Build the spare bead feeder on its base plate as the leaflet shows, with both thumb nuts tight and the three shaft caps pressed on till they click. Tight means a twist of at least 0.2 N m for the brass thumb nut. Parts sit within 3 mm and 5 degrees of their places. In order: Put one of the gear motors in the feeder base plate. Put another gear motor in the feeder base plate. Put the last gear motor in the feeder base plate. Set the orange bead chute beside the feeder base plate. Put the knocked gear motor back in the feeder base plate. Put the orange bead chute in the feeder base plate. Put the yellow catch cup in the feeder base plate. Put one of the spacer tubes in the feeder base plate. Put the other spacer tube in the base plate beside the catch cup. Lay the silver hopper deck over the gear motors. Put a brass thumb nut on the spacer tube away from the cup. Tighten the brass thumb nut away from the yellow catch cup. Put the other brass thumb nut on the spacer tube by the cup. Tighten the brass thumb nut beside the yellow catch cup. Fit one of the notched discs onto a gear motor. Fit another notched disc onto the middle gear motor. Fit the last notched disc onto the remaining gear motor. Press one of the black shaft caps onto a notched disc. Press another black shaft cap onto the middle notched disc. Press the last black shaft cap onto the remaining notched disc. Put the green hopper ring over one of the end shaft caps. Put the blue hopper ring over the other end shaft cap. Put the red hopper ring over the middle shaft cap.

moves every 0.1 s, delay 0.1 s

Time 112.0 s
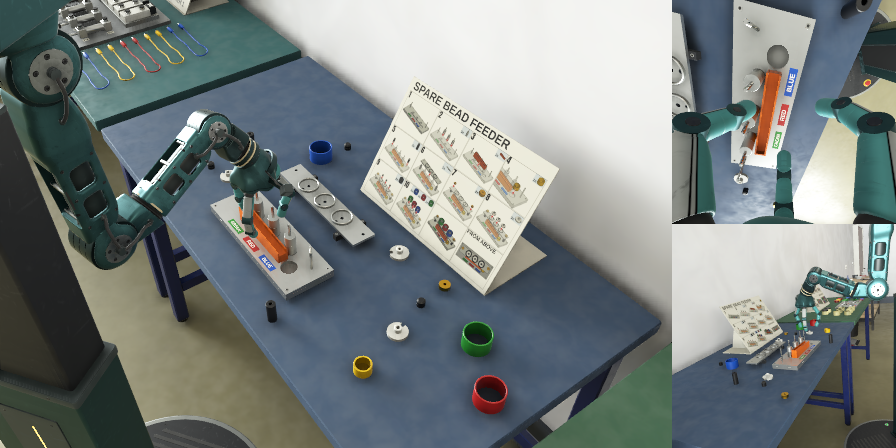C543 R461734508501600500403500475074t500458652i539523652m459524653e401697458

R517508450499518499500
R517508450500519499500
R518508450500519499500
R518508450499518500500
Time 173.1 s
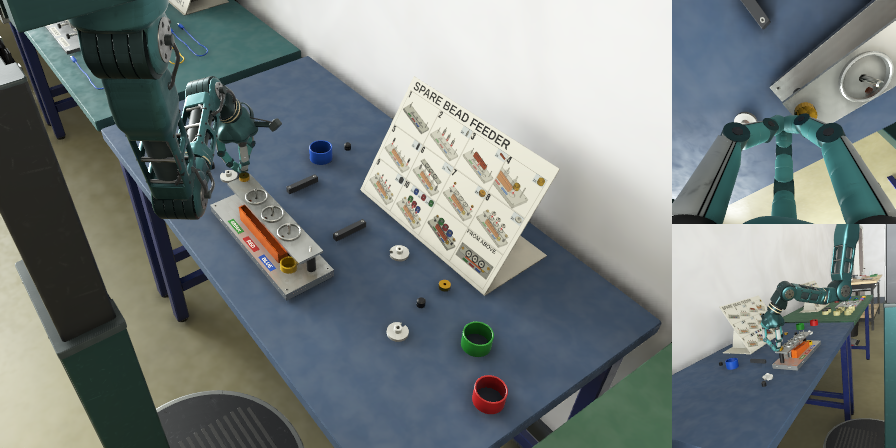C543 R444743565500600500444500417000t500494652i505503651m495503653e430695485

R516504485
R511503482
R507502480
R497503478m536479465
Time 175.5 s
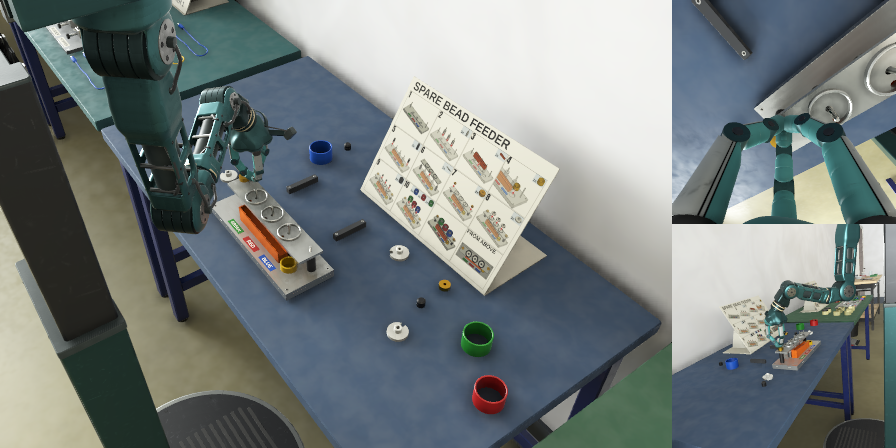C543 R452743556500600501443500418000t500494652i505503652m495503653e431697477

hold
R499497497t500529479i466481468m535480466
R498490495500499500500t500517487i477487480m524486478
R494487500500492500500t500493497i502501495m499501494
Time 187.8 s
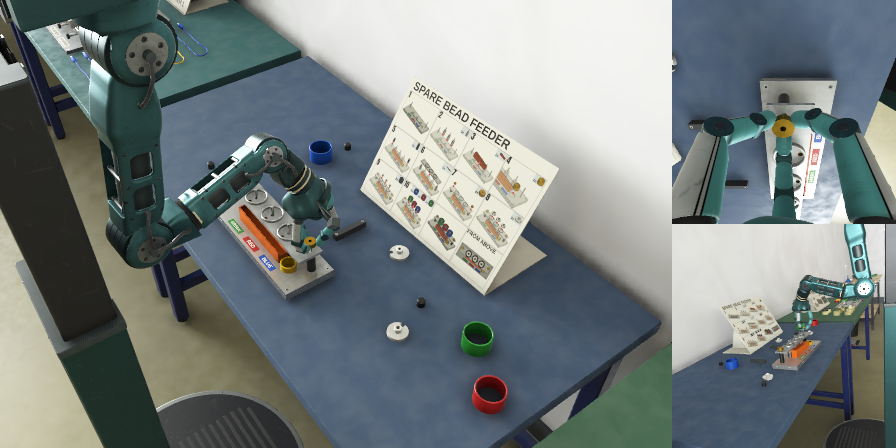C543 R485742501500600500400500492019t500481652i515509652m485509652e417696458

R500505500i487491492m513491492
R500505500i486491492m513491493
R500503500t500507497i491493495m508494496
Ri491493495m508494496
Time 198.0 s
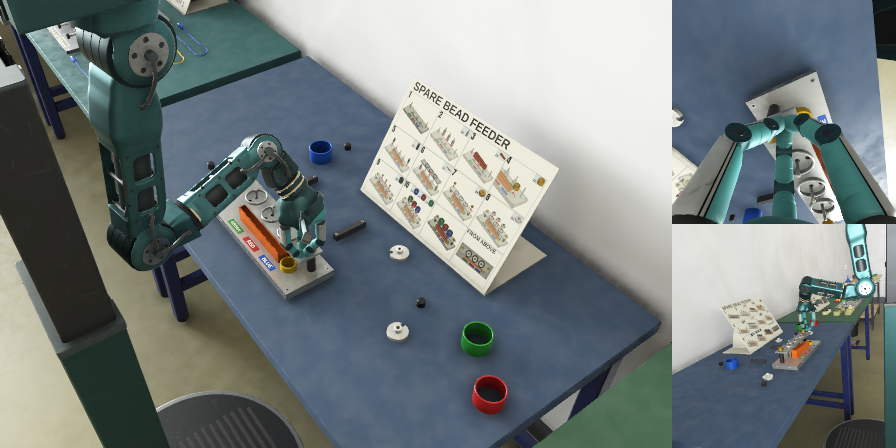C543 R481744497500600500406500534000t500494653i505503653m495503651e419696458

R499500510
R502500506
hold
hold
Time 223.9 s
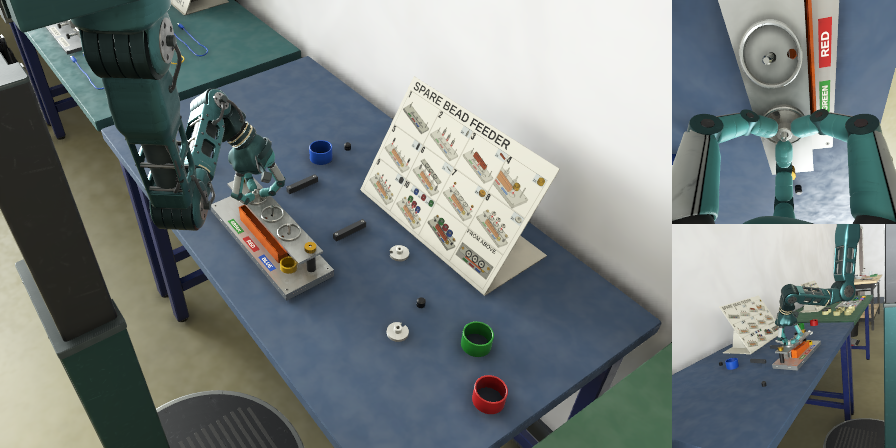C543 R454748543500600500400500507017t500484637i515508637m485509636e430696479

Rt500499499i500500499m504498500
Rt500498499m504498500
Rt500502499i497498498m501500499
Rt500505498i493496497m503498497
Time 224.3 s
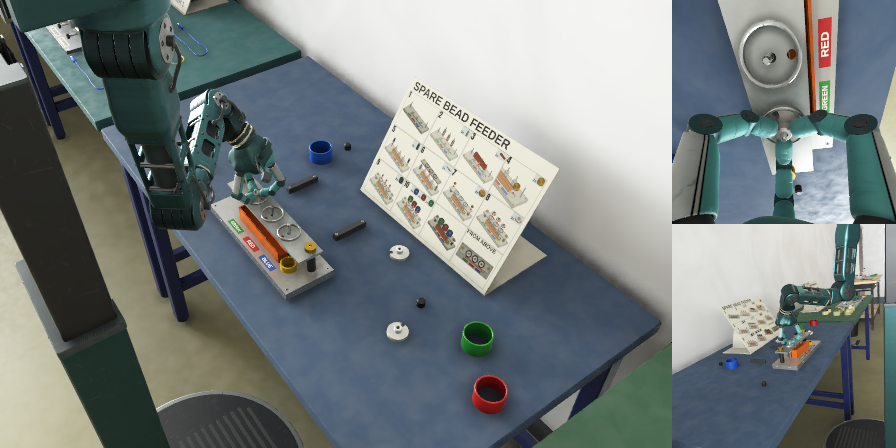C543 R454748543500600500400500507014t500484637i514508637m489506637e430696479

Rt500506498i493496497m504498497
Rt500505497i493496496m505497496
hold
Rt500505497
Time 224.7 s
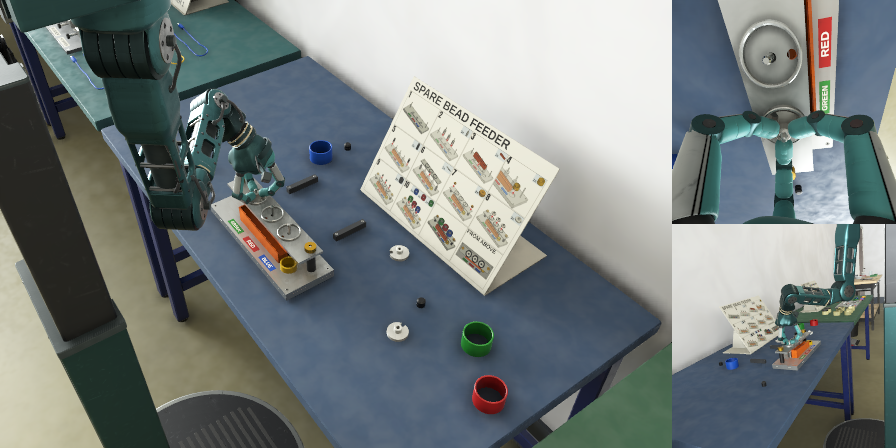C543 R454748543500600500400500507011t500486637i512507636m489506636e430696479

hold
Rm505497497
hold
R500500500500511500500
R500500500500531500500
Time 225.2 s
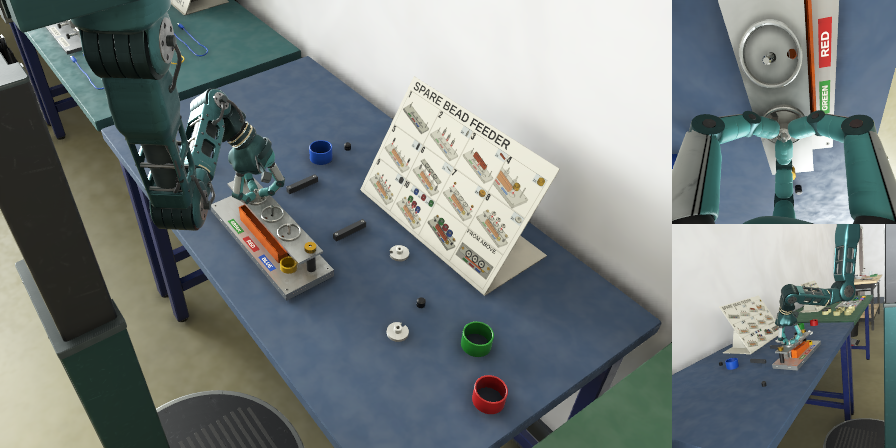C543 R454748543500600500400500507011t500486637i512507636m489506636e430696479

R501500500499534500500
R501499501499518500500t500506496i492496495
Ri491496494m506496496
R500500499i492496495m505497497
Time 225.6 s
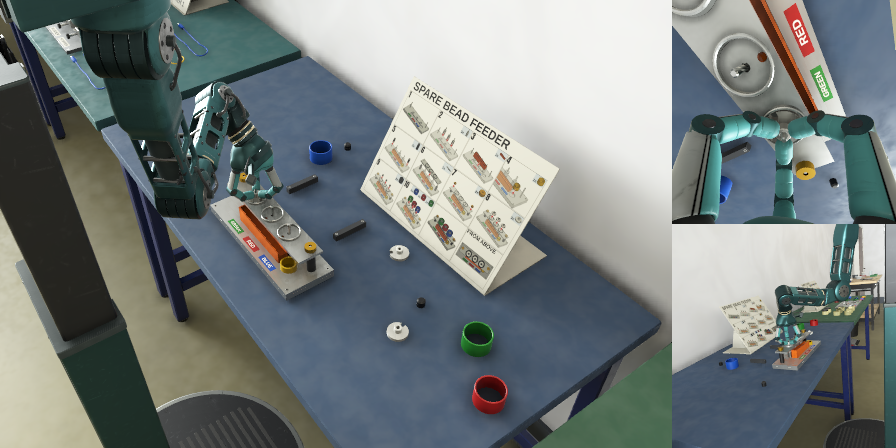C543 R454748543500600500410500543011t500486636i512507636m489506636e431695485

Rt500505497i493497495m504497497
Rt500502499i496498498m502499499
Rt500500501i499500500m501500500
Rt500499500i501500500m499500500
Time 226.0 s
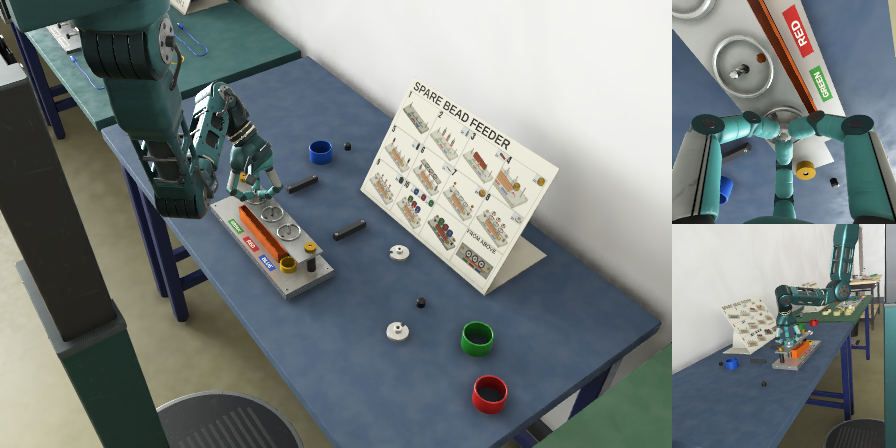C543 R454748543500600500410500543011t500486637i512507636m489507636e431695485

Rt500499499i501501499m499501499
R500500500t500498499i502501499m498501499
Rt500497500i502501500m497502500
Rt500493500i506504500m494504501
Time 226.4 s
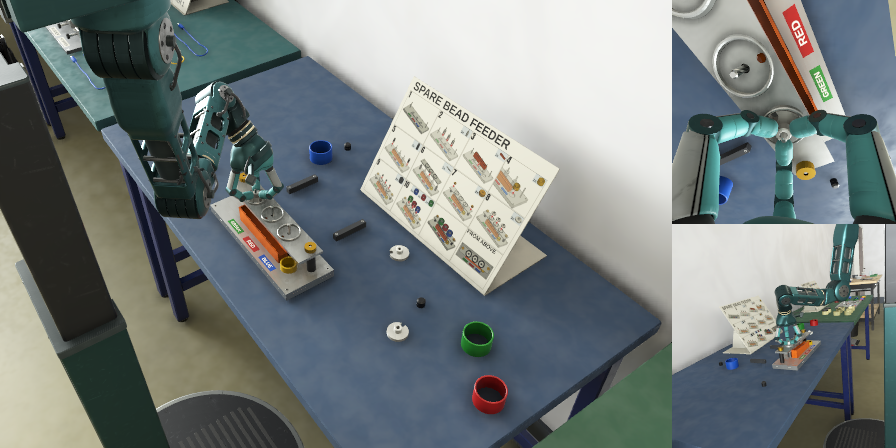C543 R454748543500600500410500543015t500484637i514508636m487507636e431695485

Rt500495500i505503500
hold
hold
hold
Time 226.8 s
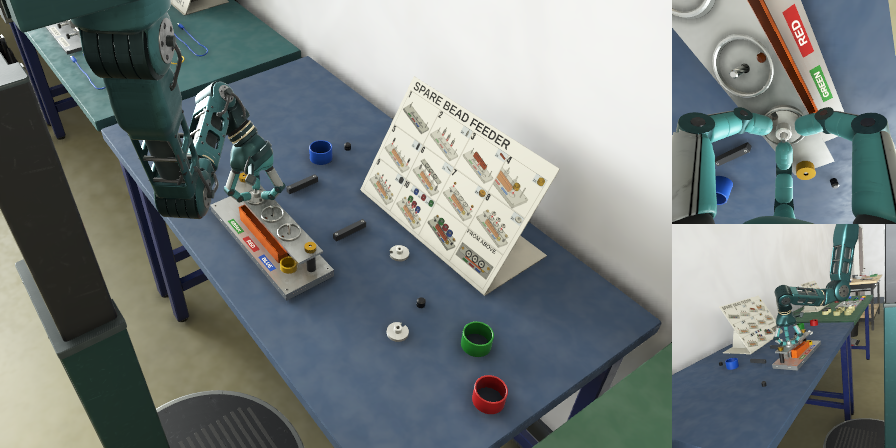C543 R454748543500600500410500543027t500478637i519511636m481511637e431695485

hold
R500499500
R500496500
R500493500500499500500
R500490500500496500500
R500486500500492500500
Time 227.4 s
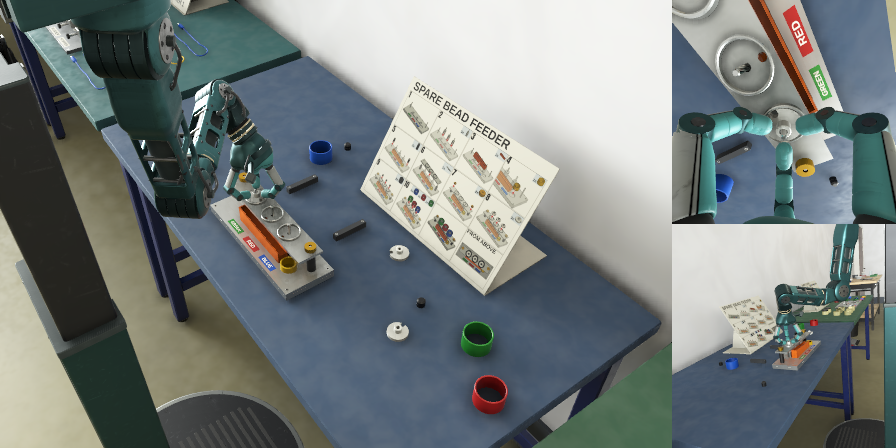C543 R454746543500600500409500542028t500477637i519511636m481511637e431695485

R500482499500488500500
R500481499500487500500
R500481500500488500500
R500484501500491500500
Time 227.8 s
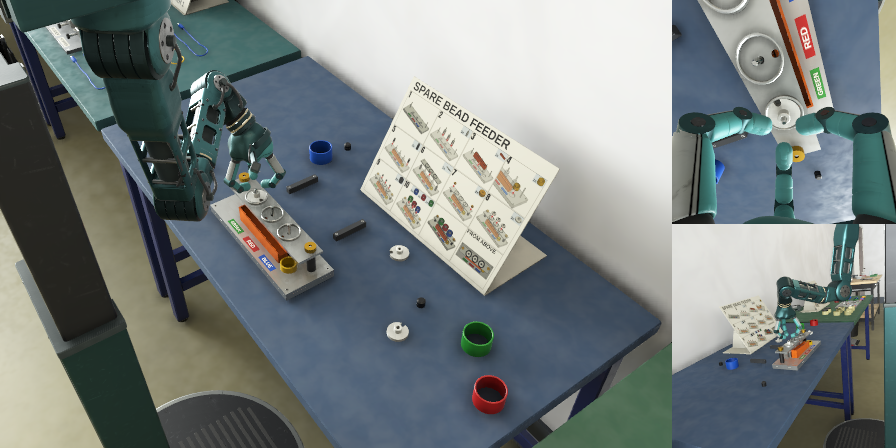C543 R454739543500600500404500528028t500477637i519511636m481511637e431696484

R500488500500493500500
R500493500500495500500
hold
hold
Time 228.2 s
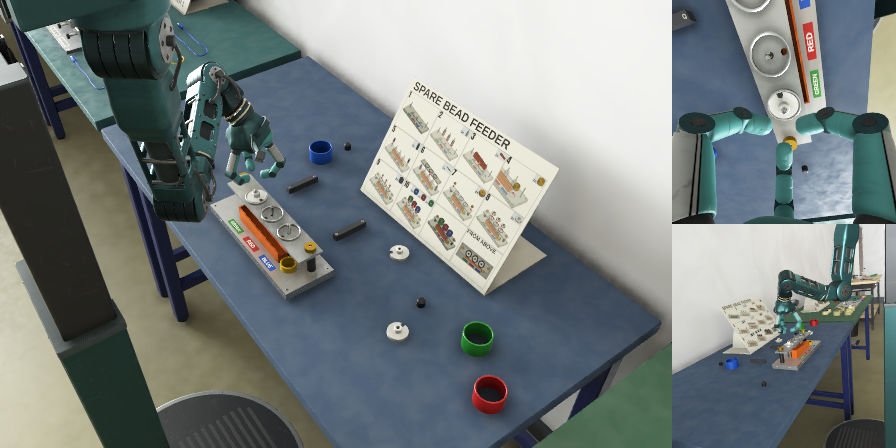C543 R454733543500600500401500517028t500477637i519511636m481511637e431696483

hold
R500499500500496500500
R500499500500492500500
R499507500500488500500
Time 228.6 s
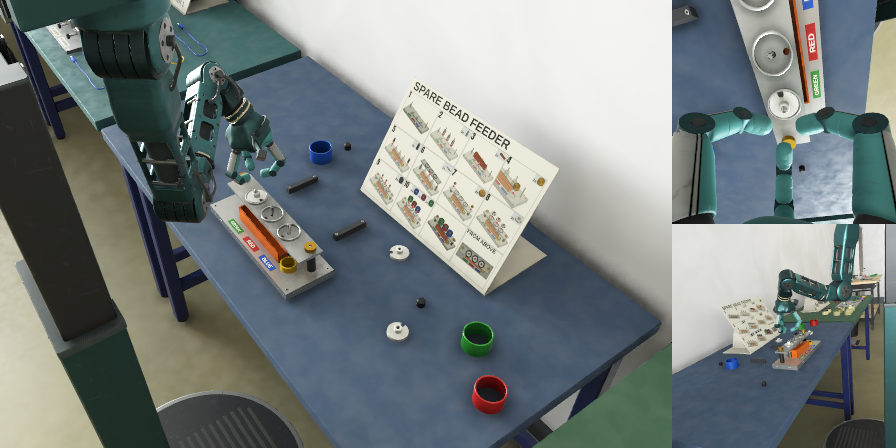C543 R454733543500600500401500512028t500477637i519511636m481511637e431696483

R499517499500484500500
R500521499500483500500
R500521499500483500500
R500519500501484500500
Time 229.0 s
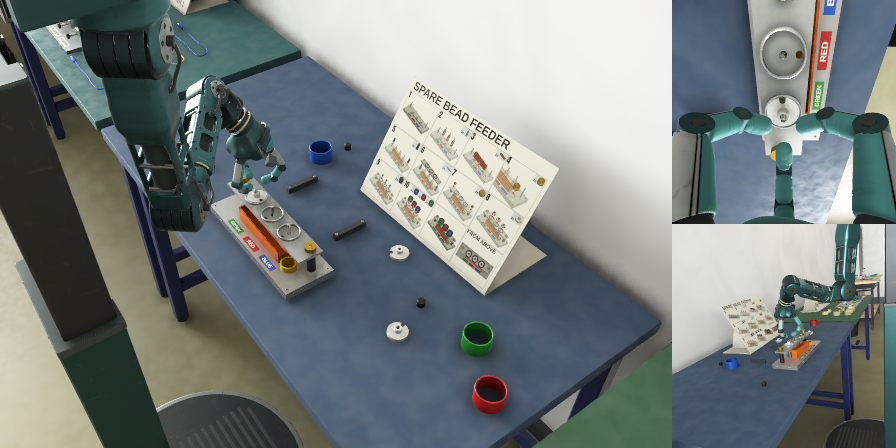C543 R454740543500600499401500489028t500477637i519511636m481511637e430696478

R500517500501486500500
R500514500500489500500
R500510499500492500500
hold
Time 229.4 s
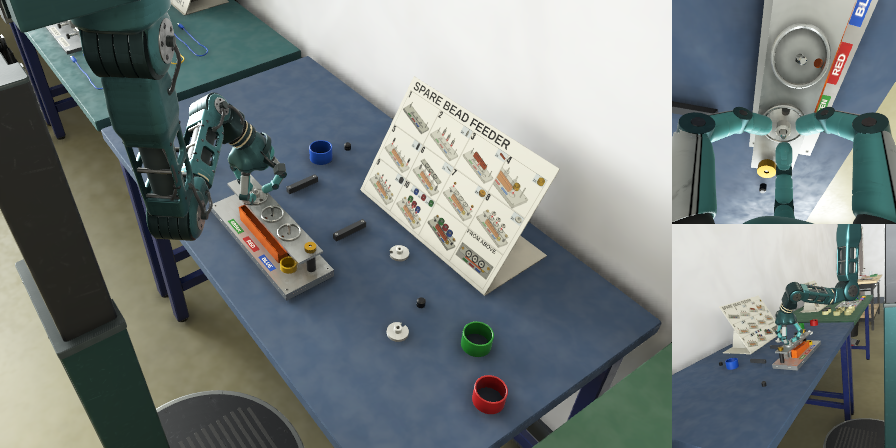C543 R454747543500600499405500470028t500477637i519511636m481511637e430697473

hold
hold
Rt500506500i496498500m504497500
hold
Rt500505500i496498500m505497500
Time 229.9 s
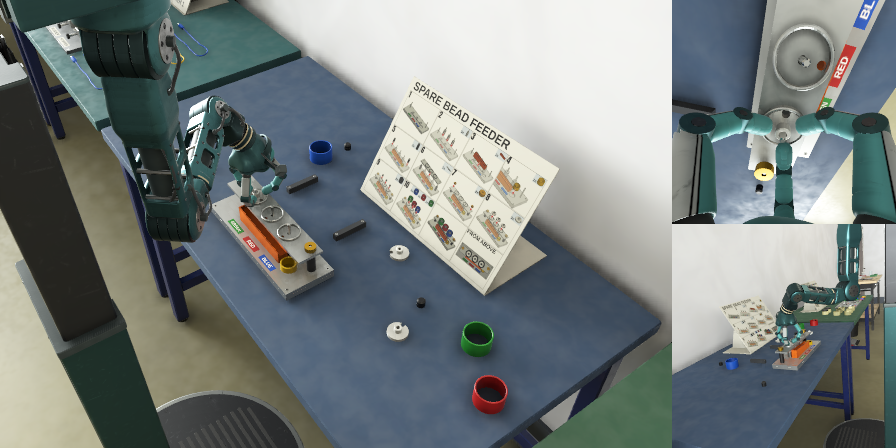C543 R454748543500600500405500468026t500479637i519511636m482510637e430697472

Rt500504500i496497500m505497500
Rt500504500i496497500m505497500
Rt500504500i496497500m505497500
Rt500498500i495497500m500500499
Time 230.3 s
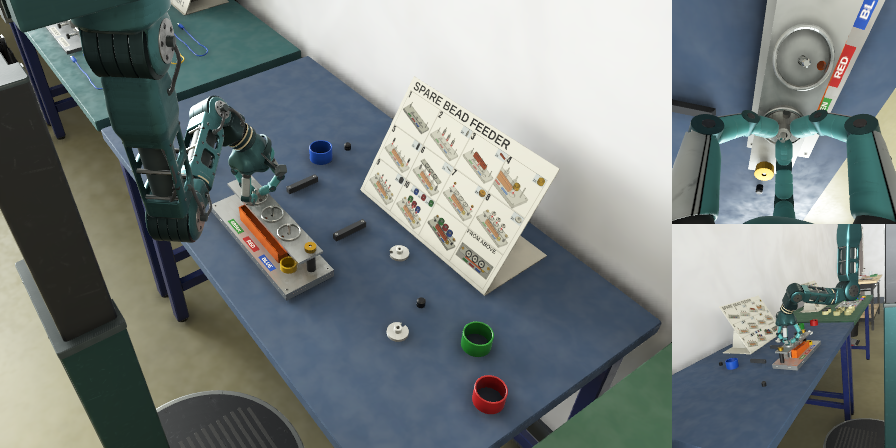C543 R454747543500600500405500468013t500485637i513508637m488507637e430697472

Rt500502498i497498498m504498497
Rt500505496i494497495m507496494
hold
Rm506496496
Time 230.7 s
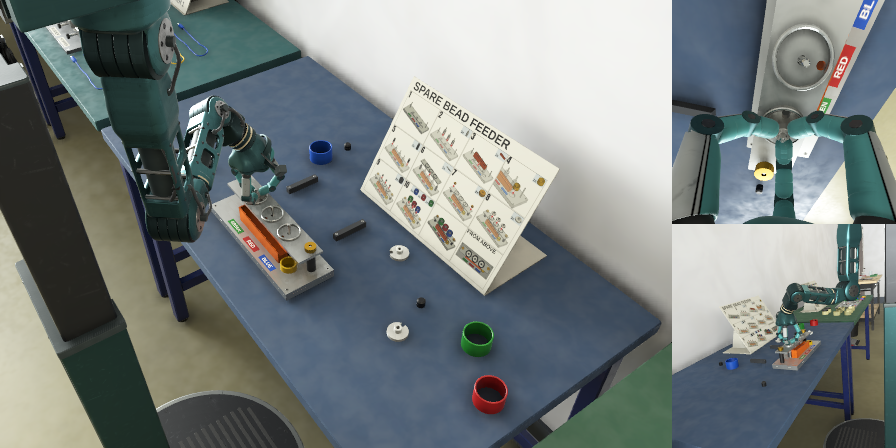C543 R454747543500600500405500468011t500485636i511507636m489507636e430697472

hold
hold
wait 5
R500500500500502500500
R501500500500505500500
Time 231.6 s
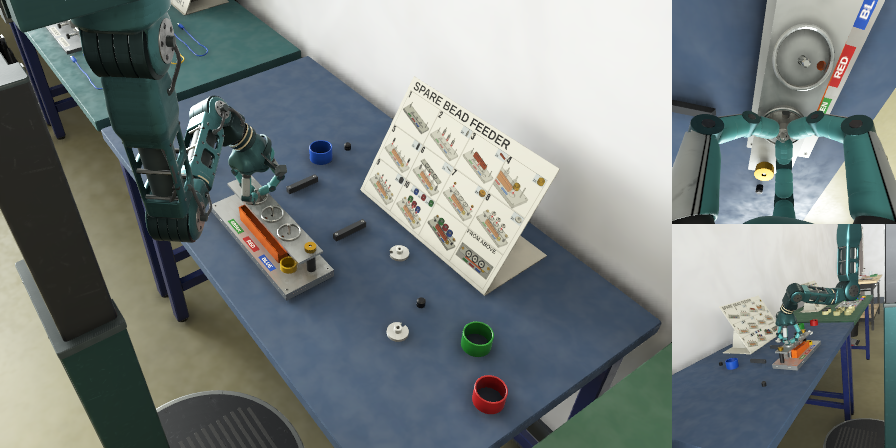C543 R454748543500600500405500468011t500485636i511507636m489506636e430697472

R501500501500506500500
hold
R500500500
Ri496497496m505495496
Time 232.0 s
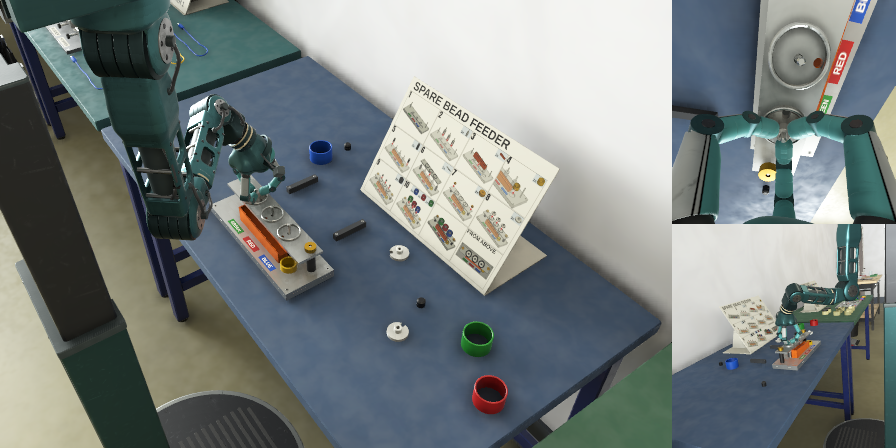C543 R454748543500600500403500474011t500485636i512507636m489506636e430697473

Ri496497496m505495496
Rt500502499i498498498m503498498
Rt500499500i500500501m501500500
Ri501500500m499500500
